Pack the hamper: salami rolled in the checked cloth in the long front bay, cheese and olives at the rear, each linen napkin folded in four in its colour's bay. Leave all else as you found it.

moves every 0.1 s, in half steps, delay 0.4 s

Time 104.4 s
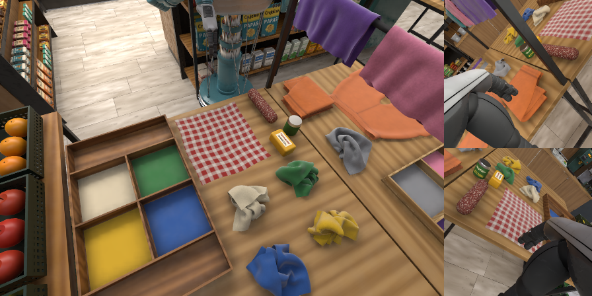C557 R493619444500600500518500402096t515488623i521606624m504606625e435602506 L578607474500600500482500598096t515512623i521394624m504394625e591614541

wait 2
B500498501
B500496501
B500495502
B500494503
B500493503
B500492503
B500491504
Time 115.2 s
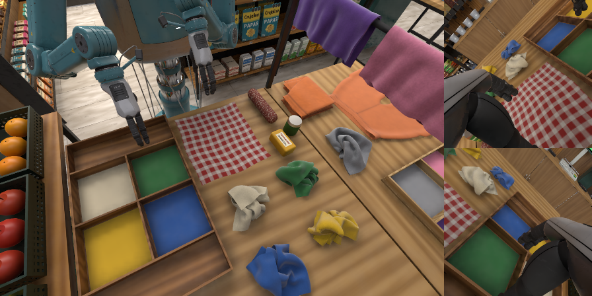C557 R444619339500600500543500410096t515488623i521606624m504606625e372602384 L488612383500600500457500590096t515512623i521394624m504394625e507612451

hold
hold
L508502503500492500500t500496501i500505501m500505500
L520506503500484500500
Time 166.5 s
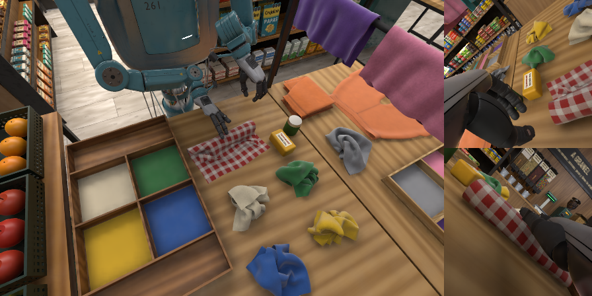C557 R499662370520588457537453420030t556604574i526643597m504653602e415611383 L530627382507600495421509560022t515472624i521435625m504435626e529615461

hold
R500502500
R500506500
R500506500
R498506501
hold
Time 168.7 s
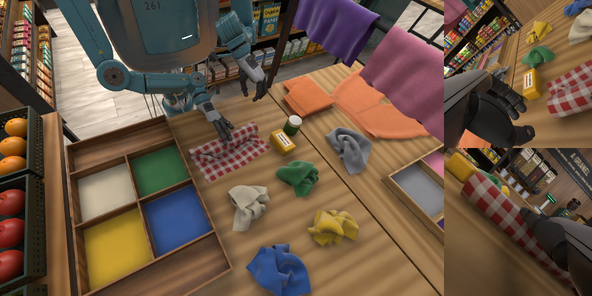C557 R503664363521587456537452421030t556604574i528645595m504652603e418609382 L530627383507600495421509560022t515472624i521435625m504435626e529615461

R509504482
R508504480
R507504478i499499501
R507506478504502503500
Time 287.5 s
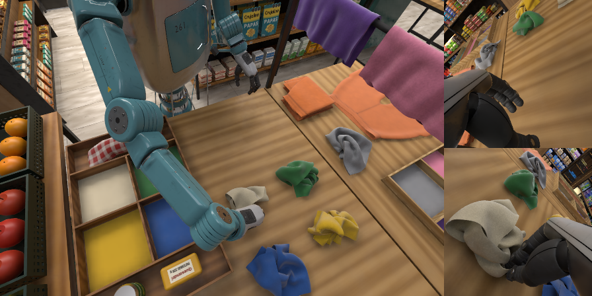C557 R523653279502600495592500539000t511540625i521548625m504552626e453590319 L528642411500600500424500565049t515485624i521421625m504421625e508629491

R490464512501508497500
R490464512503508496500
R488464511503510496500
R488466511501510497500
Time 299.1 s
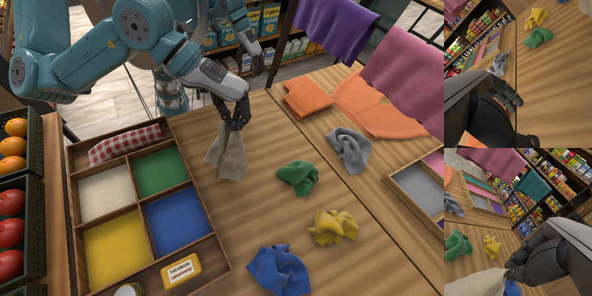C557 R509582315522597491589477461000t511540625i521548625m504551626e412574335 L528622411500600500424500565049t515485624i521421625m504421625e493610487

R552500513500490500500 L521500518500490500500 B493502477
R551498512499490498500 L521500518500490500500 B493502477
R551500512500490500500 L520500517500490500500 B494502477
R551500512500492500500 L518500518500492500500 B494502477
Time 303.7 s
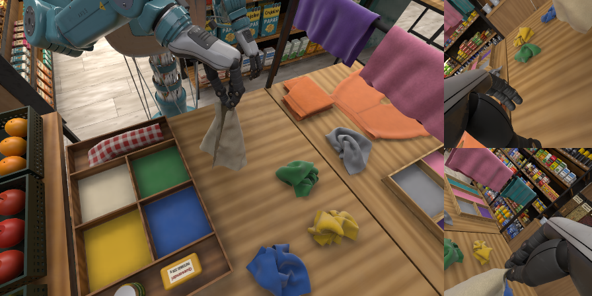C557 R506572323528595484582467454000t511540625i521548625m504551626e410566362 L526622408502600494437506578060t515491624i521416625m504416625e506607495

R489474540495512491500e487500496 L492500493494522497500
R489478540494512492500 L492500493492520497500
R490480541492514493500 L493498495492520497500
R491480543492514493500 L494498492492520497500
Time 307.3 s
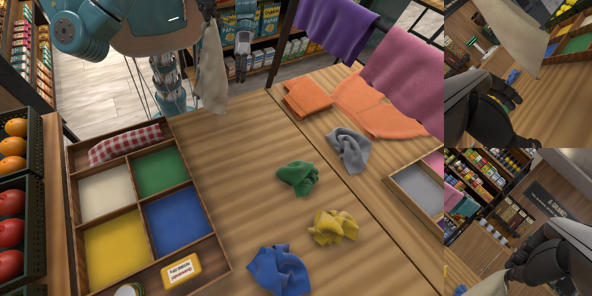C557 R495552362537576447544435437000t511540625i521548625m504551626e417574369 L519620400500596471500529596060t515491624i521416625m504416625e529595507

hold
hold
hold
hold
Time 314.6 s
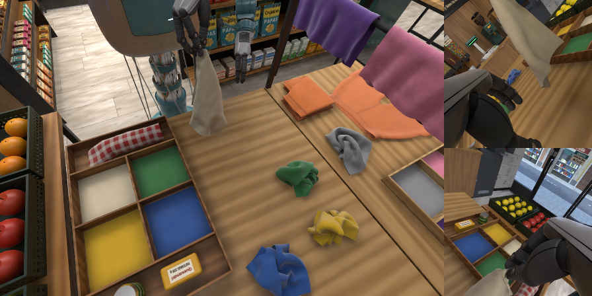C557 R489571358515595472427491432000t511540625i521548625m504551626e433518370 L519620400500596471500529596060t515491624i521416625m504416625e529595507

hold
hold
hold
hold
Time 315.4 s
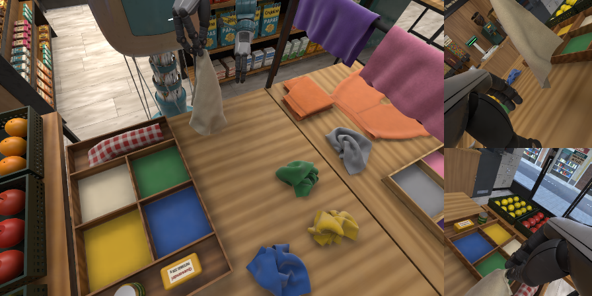C557 R489571358515595472427491432000t511540625i521548625m504551626e433518370 L519620400500596471500529596060t515491624i521416625m504416625e529595507

hold
hold
hold
hold
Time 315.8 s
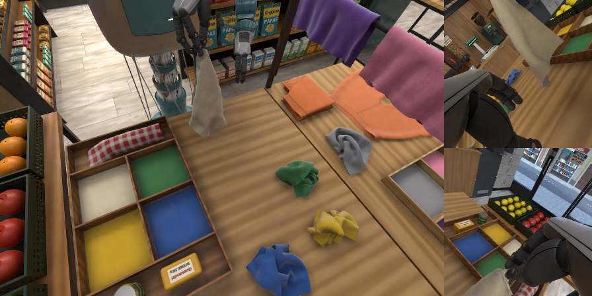C557 R489571358515595472427491432000t511540625i521548625m504551626e433518370 L519620400500596471500529596060t515491624i521416625m504416625e529595507

hold
hold
hold
hold
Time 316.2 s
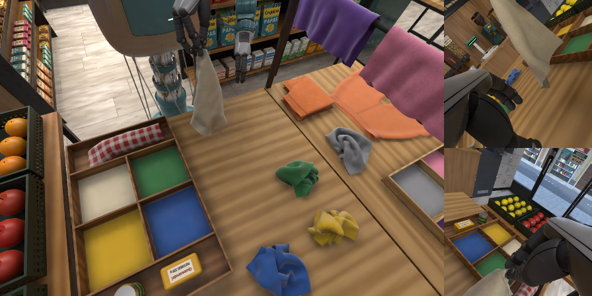C557 R489571358515595472427491432000t511540625i521548625m504551626e433518370 L519620400500596471500529596060t515491624i521416625m504416625e529595507

hold
hold
hold
hold
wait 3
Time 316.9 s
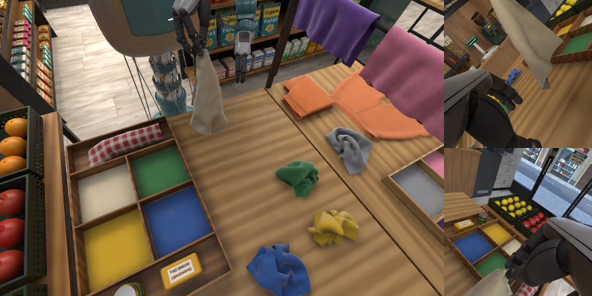C557 R489571358515595472427491432000t511540625i521548625m504551626e433518370 L519620400500596471500529596060t515491624i521416625m504416625e529595507

hold
hold
hold
hold
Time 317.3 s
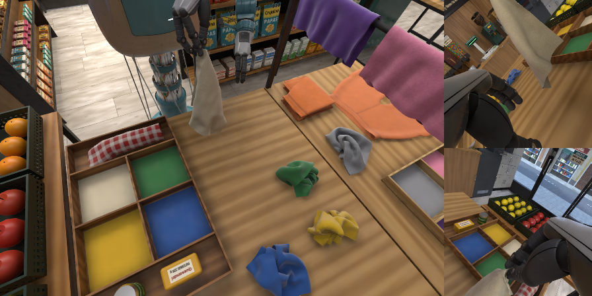C557 R489571358515595472427491432000t511540625i521548625m504551626e433518370 L519620400500596471500529596060t515491624i521416625m504416625e529595507

hold
R505500497498494501500
R510500493499486503500
R517500489498478505500e495502496
R519500485497472506500e495512494
R523500484497470506500e494510492 Le502502499
R523500484496470505500e495506494
R523500484496470505500e490514489
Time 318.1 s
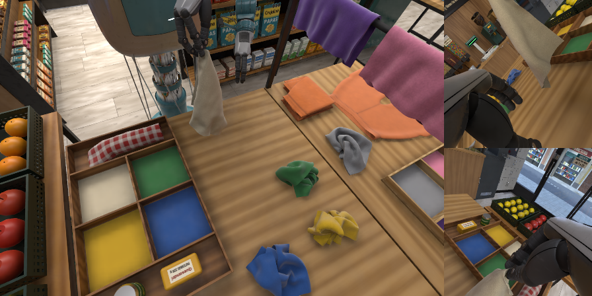C557 R490571357515595472432490427000t511540625i521548625m504551626e433518370 L519620400500596471500529596060t515491624i521416625m504416625e529595507

R522500486497468506500
R522500486497468506500e487510489
R522500486497470506500e490514489
R524500485496470505500e491508491
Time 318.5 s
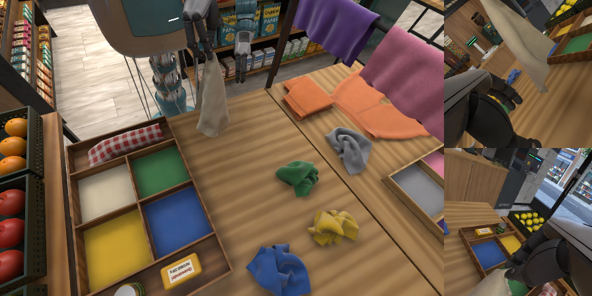C557 R495571354517595473448485416000t511540625i521548625m504551626e432519369 L519620400500596471500529596060t515491624i521416625m504416625e529595507

R523500484496470505500e487512489
R522500486497470506500e487516489
R522500486497470506500e487520489
R522500486496470505500e485518488
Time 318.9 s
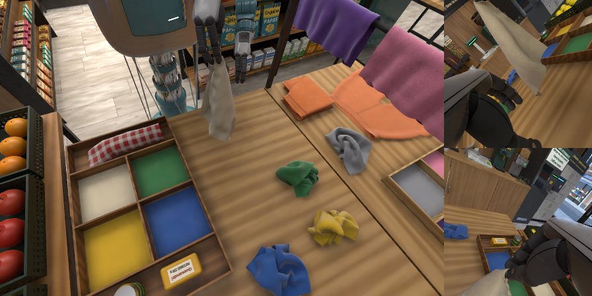C557 R500571351518595475472481406000t511540625i521548625m504551626e429522366 L519620400500596471500529596060t515491624i521416625m504416625e529595507

R522502486496468505500e485516488
R522500486497468506500e486508490
R524498485497470506500e487498493
R523498488496470505500e490498494
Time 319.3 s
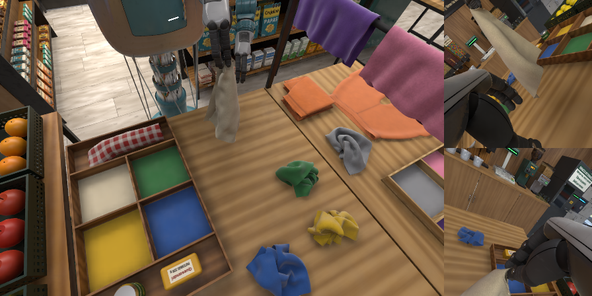C557 R506571348519595476495477403000t511541624i521548625m504551626e427526364 L519620400500596471500529596060t515491624i521416625m504416625e529595507

R523500488495470503500e485498492
R521502489496470500500
R521500489495468498500
R521502489495468498500
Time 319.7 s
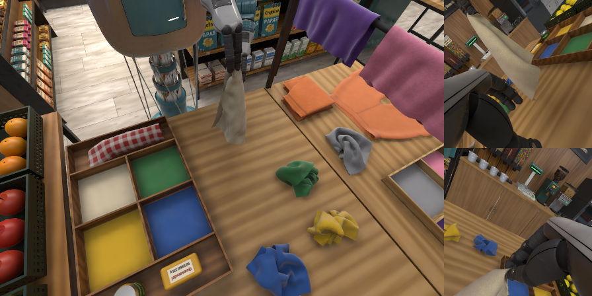C557 R511571345520596478518475405000t511541624i521548625m504551626e425527362 L519620400500596471500529596060t515491624i521416625m504416625e529595507

R520504487495470498500
R521504489495470498500
R521504489494470497500
R521504489494468497500
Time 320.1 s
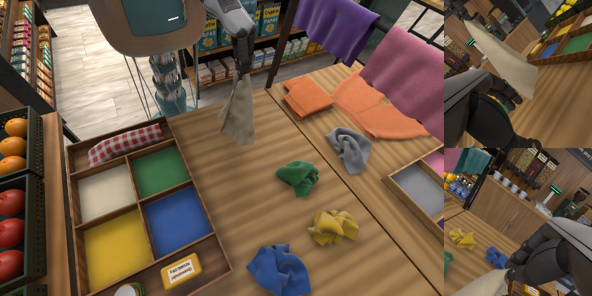C557 R515571343523595479537472412000t511541624i521548625m504551626e422527361 L519620400500596471500529596060t515491624i521416625m504416625e529595507

R521504489495468498500e488502495
R520504487495470498500e494500497
R523504488495470498500e495504498
R521506489495468498500e502504499
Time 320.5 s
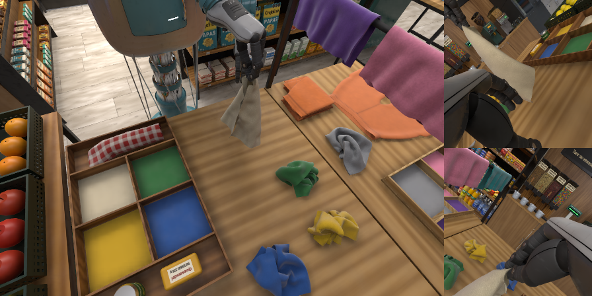C557 R520572340530594481558467425000t511541624i521547625m504552626e418530358 L519620400500596471500529596060t515491624i521416625m504416625e529595507

R522506491493468499500
R522506491492470497500
R522508491495470498500
R521508489495468498500
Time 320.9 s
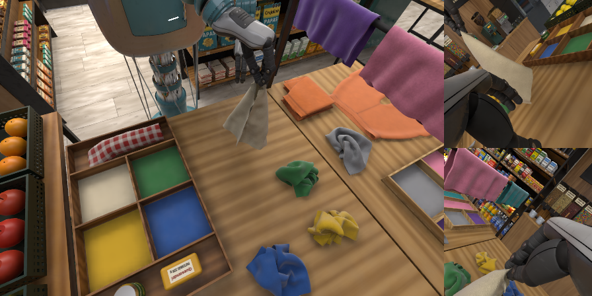C557 R525573338534593485573464442000t511541624i521547625m504552626e418530358 L519620400500596471500529596060t515491624i521416625m504416625e529595507

R521506489495468498500
R521504489494470497500
R522504491494472497500
R518504491493476499500
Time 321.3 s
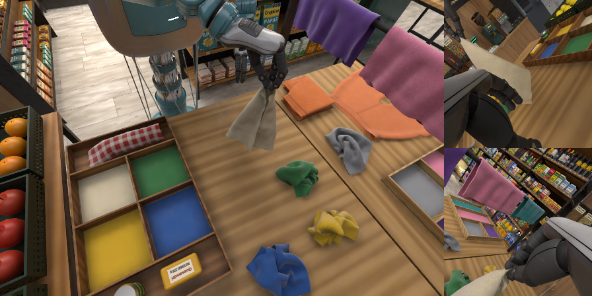C557 R530575336538592489584461462000t510541624i521547625m504552626e421531359 L519620400500596471500529596060t515491624i521416625m504416625e529595507

R513506495496482500500
R506504499497490499500
hold
hold
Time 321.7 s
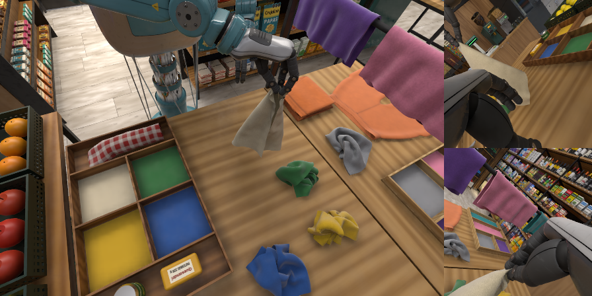C557 R535575334541591494589458482000t510541624i521547625m504552626e426539363 L519620400500596471500529596060t515491624i521416625m504416625e529595507

hold
hold
R500500500500498500500
hold
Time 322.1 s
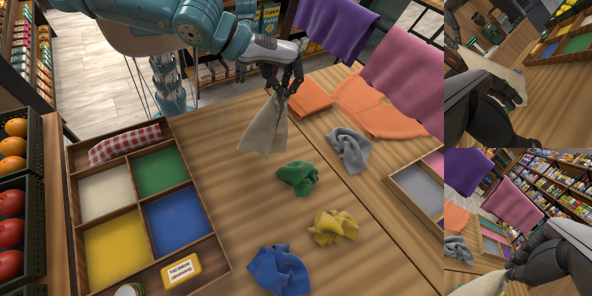C557 R536576333542591495590458489000t510541624i521547625m504552626e428541364 L519620400500596471500529596060t515491624i521416625m504416625e529595507

hold
hold
hold
hold
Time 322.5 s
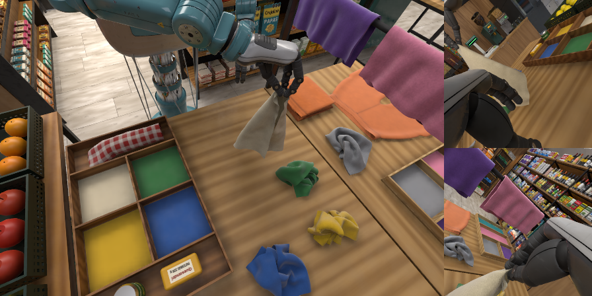C557 R536576333542591495590458489000t510541624i521547625m504552626e428541364 L519620400500596471500529596060t515491624i521416625m504416625e529595507

hold
hold
hold
R496506505
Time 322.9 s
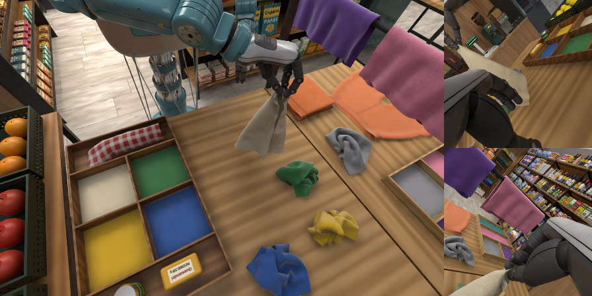C557 R536576334542591495590458489000t510541624i521547625m504552626e428541364 L519620400500596471500529596060t515491624i521416625m504416625e529595507

R489512510
R481520515500498500500
R473526518500496500500
R472528524500496500500e459498478
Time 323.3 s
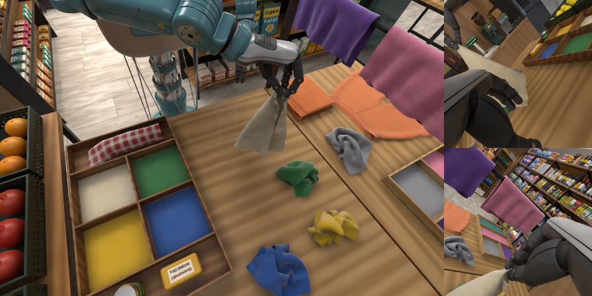C557 R536576334542591495590458489000t510541624i521547625m504552626e427541364 L519620400500596471500529596060t515491624i521416625m504416625e529595507

R474528523500496500500e466494482
R474528523500496500500
R472528524500496500500
R471528522501496502500
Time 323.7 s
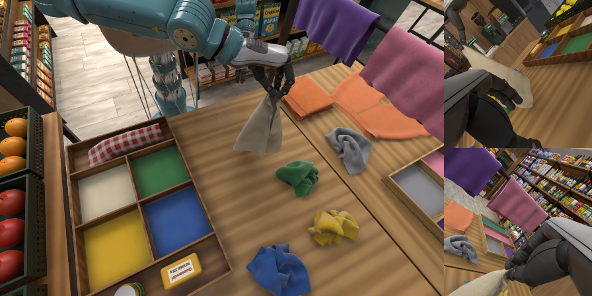C557 R532581337542590495590457491000t510541624i521547625m504552626e420542359 L519620400500596471500529596060t515491624i521416625m504416625e529595507

R473528521
R474528523500498500500
R474528523500496500500e473508492
R474528523e469524493
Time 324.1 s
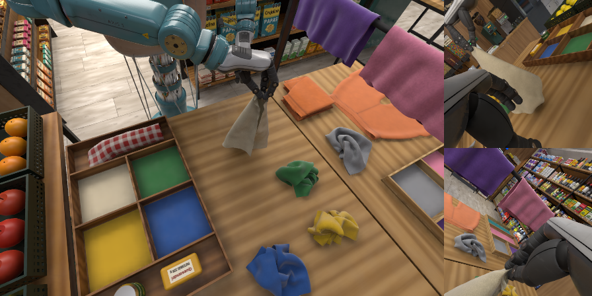C557 R526587342543590496590457493000t510541624i521547624m504552626e413541356 L519620400500596471500529596060t515491624i521416625m504416625e529595507

R474528523
R474526523500496500500
R473528521
R474530523
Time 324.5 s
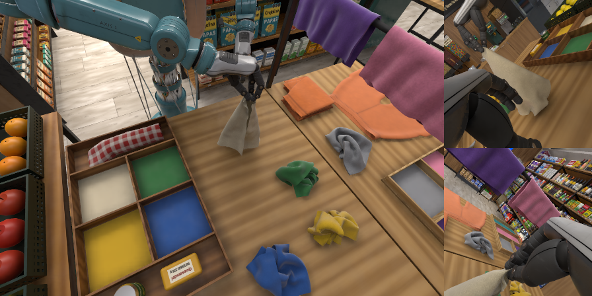C557 R520593347542591497590458495000t510541624i521547624m504552626e408543354 L519620400500596471500529596060t515491624i521416625m504416625e529595507

R474530523500498500500
R473528521500496500500
R474528523
R474528523502496499500
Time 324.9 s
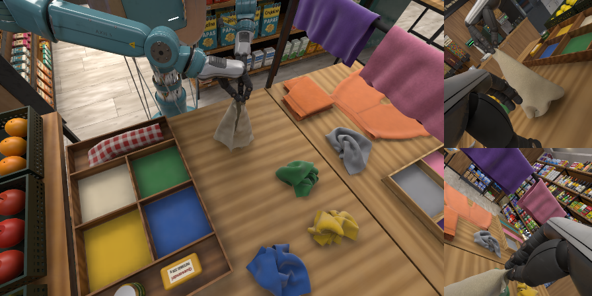C557 R515598351542591498591458497000t510541624i521547624m504552626e403547354 L519620400500596471500529596060t515491624i521416625m504416625e529595507

R473528521
R473528521500498500500
R474530523501498502500
R474528523500496500500
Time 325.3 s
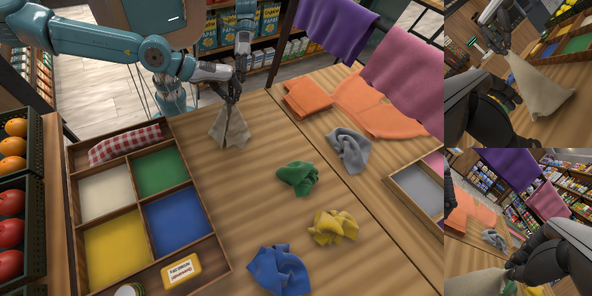C557 R508605356542591499591458498000t510541624i521547624m504552626e395556355 L519620400500596471500529596060t515491624i521416625m504416625e529595507

R473528521
R474528523500498500500
R473528521501498502500
R480522517
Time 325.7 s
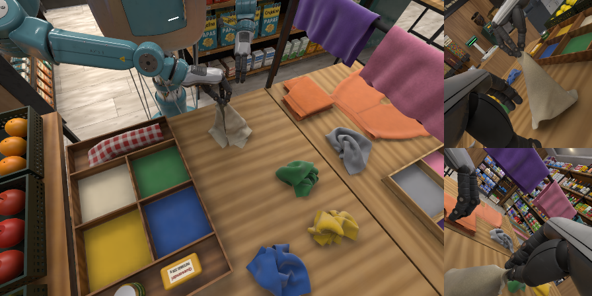C557 R503611361542591500591458500000t510541624i521547624m504552626e390562356 L519620400500596471500529596060t515491624i521416625m504416625e529595507

R484516513500498500500
R492508506
hold
hold
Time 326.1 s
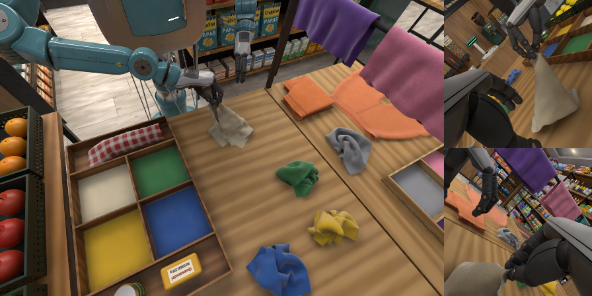C557 R497617365542591501591458501000t510541624i521547624m504552626e384568358 L519620400500596471500529596060t515491624i521416625m504416625e529595507

hold
hold
hold
hold
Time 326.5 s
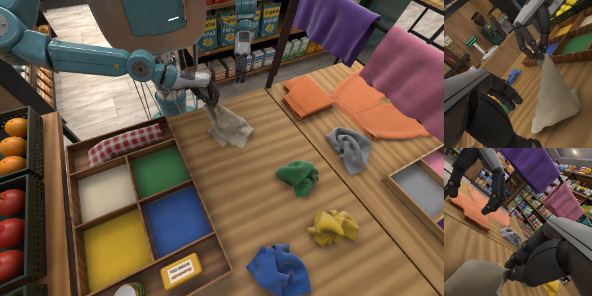C557 R495619366542591501591458502000t510541624i521547624m504552626e383569359 L519620400500596471500529596060t515491624i521416625m504416625e529595507

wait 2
R493506504
R484510508
R473516514500502500500
R468520517
R465522520500502500500
R465522518500502500500
R467524519500502500500
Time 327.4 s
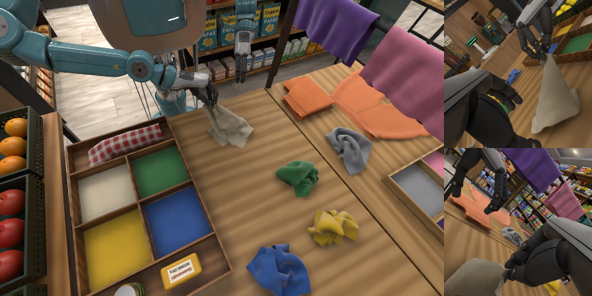C557 R493620368542591501591458502000t510541624i521547624m504552626e380571360 L519620400500596471500529596060t515491624i521416625m504416625e529595507

R467524519500502500500
R467526519500502500500
R468524521500502500500
R468526521500504500500
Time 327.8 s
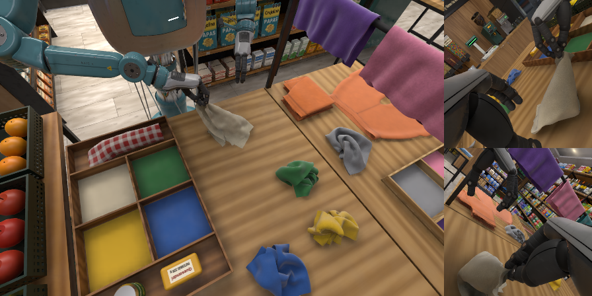C557 R486625372542591500591458500000t510541624i521547624m504552626e373577365 L519620400500596471500529596060t515491624i521416625m504416625e529595507

R470526520500504500500
R470528520500504500500
R472526519500504500500
R470528520500504500500
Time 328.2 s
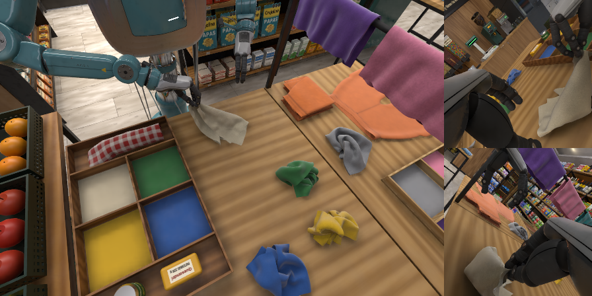C557 R479630376542591499591458499000t510541624i521547624m504552626e366582371 L519620400500596471500529596060t515491624i521416625m504416625e529595507

R470528520500504500500
R473530521500504500500
R474530520500504500500
R477524516
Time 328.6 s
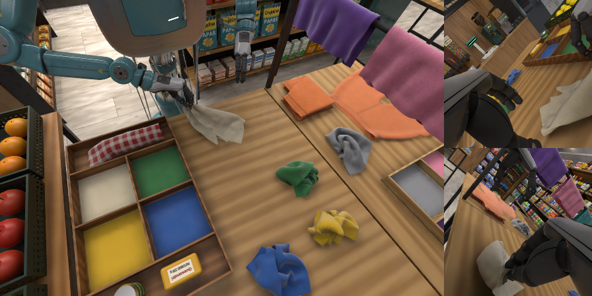C557 R472636380542591498591458496000t510541624i521547624m504552626e359586377 L519620400500596471500529596060t515491624i521416625m504416625e529595507

R483516511500502500500
R492508506
hold
R500500500
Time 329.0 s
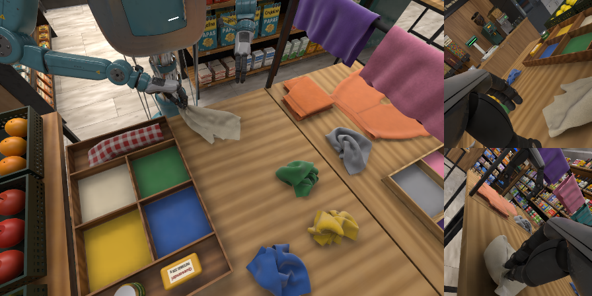C557 R466642385542591497590458493000t510541624i521547624m504552626e354590385 L519620400500596471500529596060t515491624i521416625m504416625e529595507

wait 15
Le484508499
Le458522497
Le440532493
Le435532489
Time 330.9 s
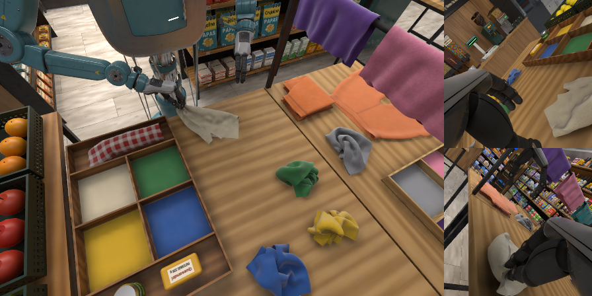C557 R465644386542591496590458492000t510541624i521547624m504552626e353590386 L519620400500596471500529596060t515491624i521416625m504416625e529595507

Le434530485
Le437524483
Le460514487
hold
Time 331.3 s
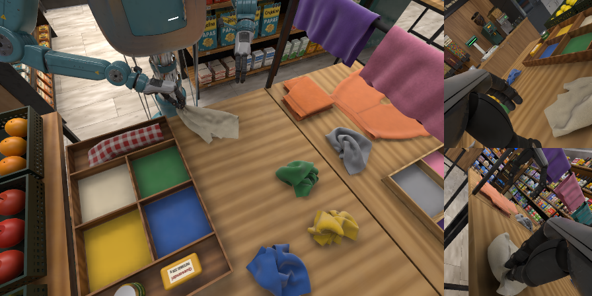C557 R465644386542591497590458492000t510541624i521547624m504552626e353590386 L519620400500596471500529596060t515491624i521416625m504416625e522599507

hold
hold
hold
hold
